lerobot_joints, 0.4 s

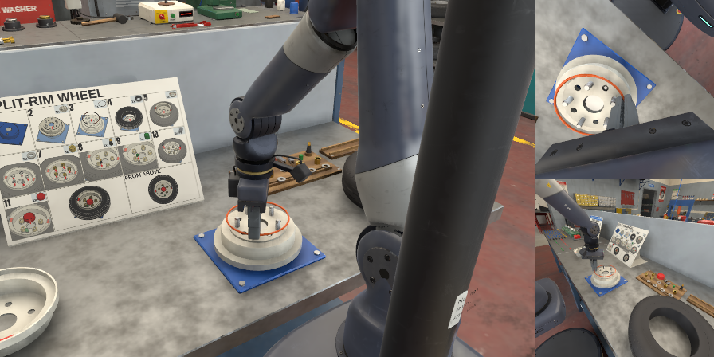R joints -6 22 114 2 45 132, 374 38 87, -2 2 -100, -79 61 3, 3. Torso joints 530. Base. Camera -207 404 573, 73 -49 -48, -55 -83 2
{"j1.pos": -5.9, "j2.pos": 22.1, "j3.pos": 114.2, "j4.pos": 1.8, "j5.pos": 44.8, "j6.pos": 132.2, "grip.pos": 3, "t1.pos": 530.0, "forward.pos": 0.0, "left.pos": 0.0, "turn_left.pos": 0.0}

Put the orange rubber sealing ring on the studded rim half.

{"j1.pos": -6.0, "j2.pos": 24.3, "j3.pos": 114.6, "j4.pos": 1.8, "j5.pos": 42.4, "j6.pos": 132.3, "grip.pos": 0, "t1.pos": 530.0, "forward.pos": 0.0, "left.pos": 0.0, "turn_left.pos": 0.0}
